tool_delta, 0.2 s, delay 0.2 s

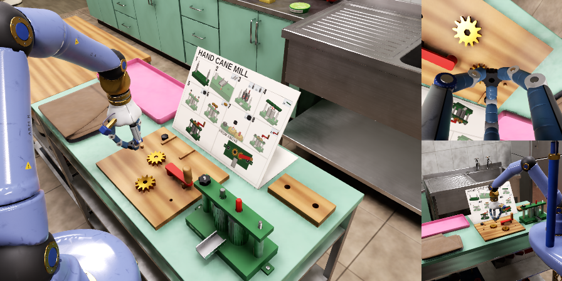R -260 610 730, 0 100 1, -66 -1 76, 18, tips 0 -17 146, 15 9 146, -15 8 146. Base. Camera 720, -3 64 77, 100 5 0

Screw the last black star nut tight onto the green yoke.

R489405469501500486485t500523487i472483479m529483479 B500500500
